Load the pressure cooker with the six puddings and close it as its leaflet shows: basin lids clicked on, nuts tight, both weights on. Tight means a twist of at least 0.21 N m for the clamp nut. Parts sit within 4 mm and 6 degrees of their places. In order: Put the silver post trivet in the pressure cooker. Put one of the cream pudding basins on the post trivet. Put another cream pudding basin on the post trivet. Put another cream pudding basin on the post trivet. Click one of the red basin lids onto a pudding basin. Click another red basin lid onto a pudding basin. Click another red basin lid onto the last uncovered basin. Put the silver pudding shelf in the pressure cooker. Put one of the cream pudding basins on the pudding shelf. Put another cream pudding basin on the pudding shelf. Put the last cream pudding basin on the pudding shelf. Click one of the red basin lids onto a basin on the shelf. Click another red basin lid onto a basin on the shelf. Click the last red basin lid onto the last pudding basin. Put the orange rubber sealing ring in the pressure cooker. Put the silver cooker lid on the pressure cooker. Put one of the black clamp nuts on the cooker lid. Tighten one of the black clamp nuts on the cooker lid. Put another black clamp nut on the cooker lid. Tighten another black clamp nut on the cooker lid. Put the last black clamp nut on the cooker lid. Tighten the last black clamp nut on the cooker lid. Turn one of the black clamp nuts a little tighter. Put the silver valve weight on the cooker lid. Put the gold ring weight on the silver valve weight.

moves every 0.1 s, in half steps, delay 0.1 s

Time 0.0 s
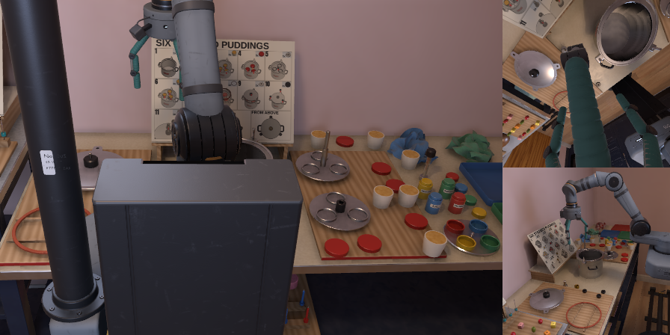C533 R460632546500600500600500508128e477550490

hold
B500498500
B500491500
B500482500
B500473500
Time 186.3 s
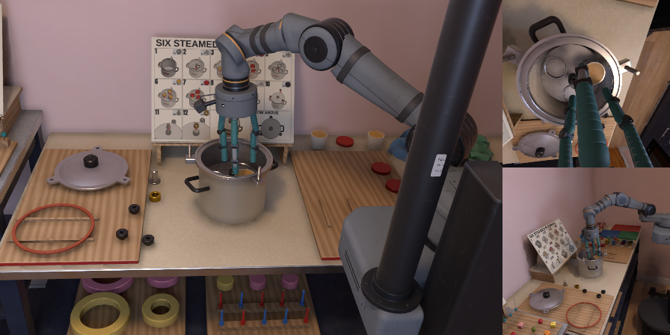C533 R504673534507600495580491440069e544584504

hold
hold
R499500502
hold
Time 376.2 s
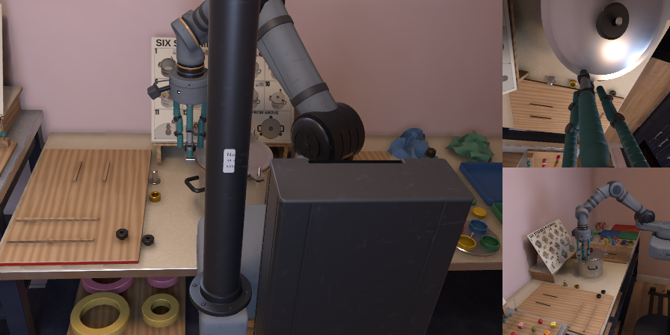C533 R474667539500600501591501459043e507563500

R500500500500442500500
R501500498500440500500
R501500498501440498500
R500500500501440498500
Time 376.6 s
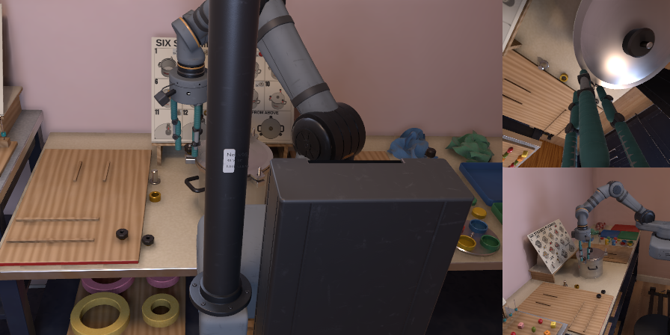C533 R474667539499600501600501504043e507563500

R499500502500440500500
R499500502500440500500
R500500500500440500500
R501500498500440500500
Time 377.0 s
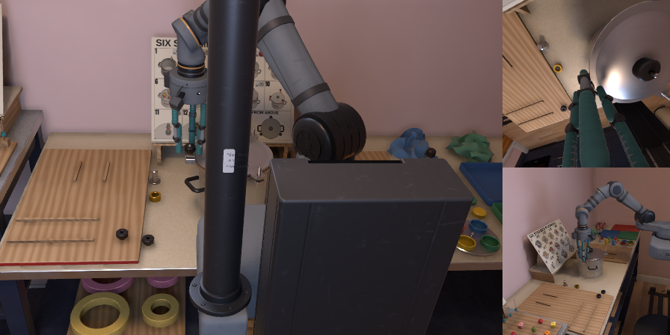C533 R474667539499600501588500548043e507564500

R501500498500440500500
R500500500501454498500
R500500500499478497500
R498500499
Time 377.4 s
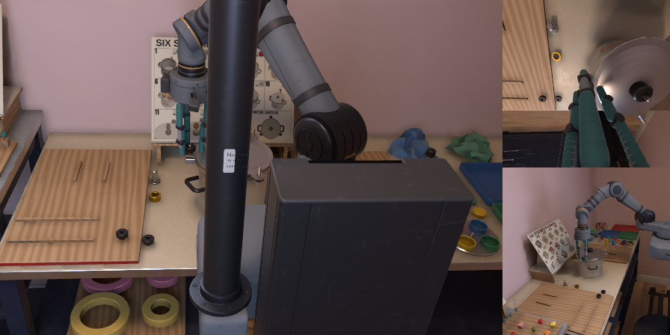C533 R474667539499600501560500580043e508564499

hold
hold
hold
hold
hold
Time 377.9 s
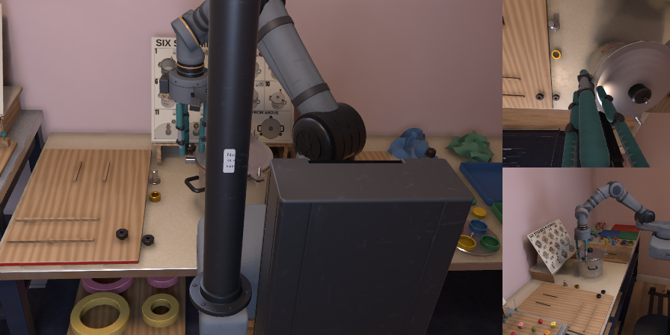C533 R474667539500600501558500581043e507564500

R500500500500500500460
R500500500500500500460
R500500500500500500460
R500500500500500500463
hold
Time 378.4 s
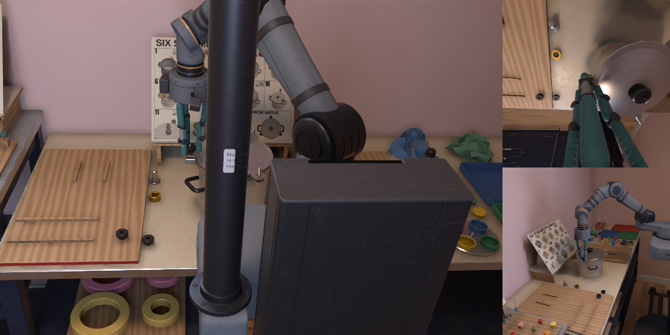C533 R474667539500600501558500581029e507564500

hold
hold
hold
hold
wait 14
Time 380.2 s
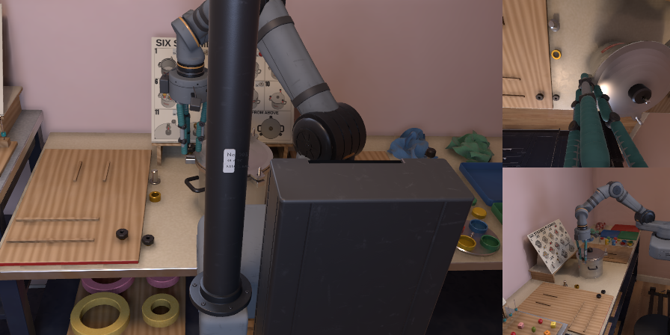C533 R474667539500600501558500581028e507564500

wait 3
R500500500500518500500
R500500500502550501500
R500500500502572501500
R500500500499578502500
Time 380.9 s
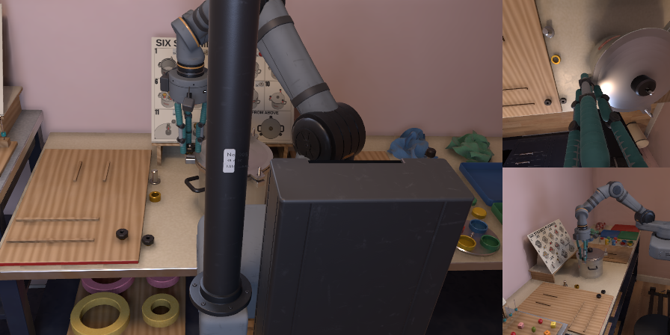C533 R474667539500600501576500564028e507564500

R500500500499578502500
R500500500502576501500
R500500500502576501500
R500500500502578501500
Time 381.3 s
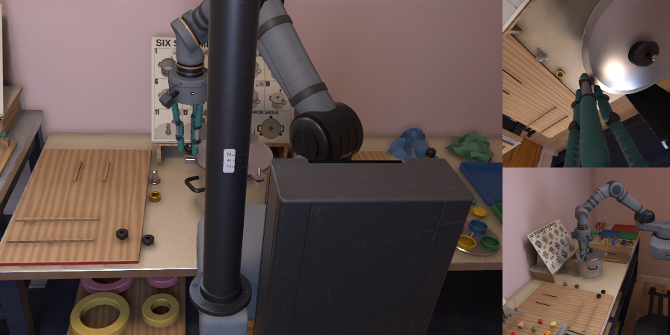C533 R474667539500600501599500511028e507563500

R500500500501578503500
R500500500501578503500
R500500500500578500500
R500500500500578500500
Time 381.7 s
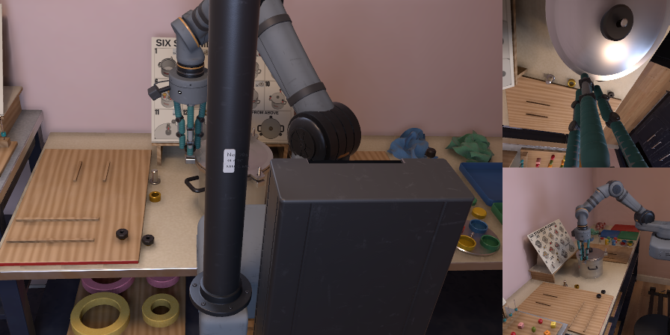C533 R474667539500600501588501452028e506563500

R500500500500578500500
R500500500500578500500
R500500500500576500500
R500500500499576502500
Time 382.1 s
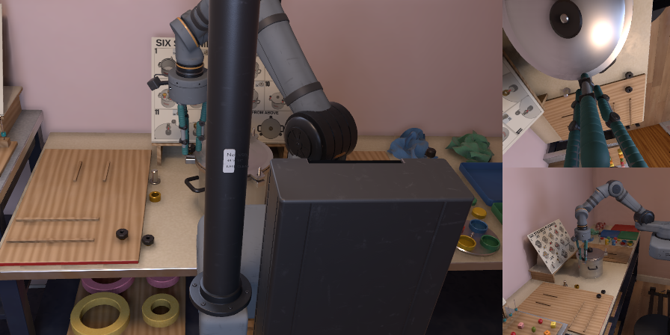C533 R474667539500600501546501411028e505562500

R500500500499578502500
R500500500500578500500
R500500500500578500500
R500500500499578502500
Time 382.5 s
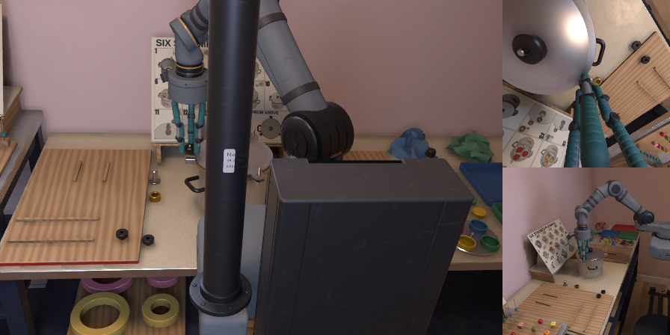C533 R474667539501600501488501401028e504562500

R500500500499578502500
R500500500500560500500
R500500500500528500500
hold
